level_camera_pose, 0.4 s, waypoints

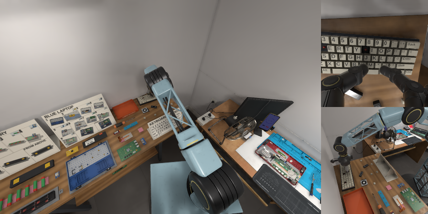R -68 892 911, 8 100 4, 89 -9 46, 24, tips 0 -25 177, 30 125 157, 0 22 178, -30 121 161. Camera 956, 0 77 64, 100 0 0
R483723478508600504589491546024t500500500i500500500m500500500r500500500

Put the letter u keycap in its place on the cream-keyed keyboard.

R483722478508600503589491546023t500500499m500501500r500504496
